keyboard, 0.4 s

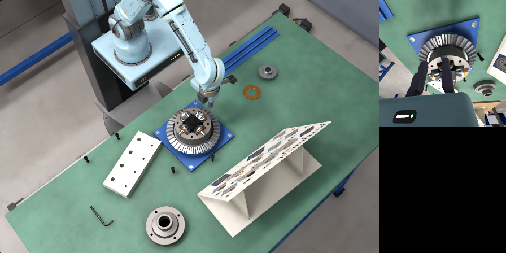R 20 1316 836, 0 100 0, 66 0 -75, 30. Base. Camera 1453, -3 87 49, 100 4 0

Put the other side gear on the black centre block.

> a2 r30 s15 z16
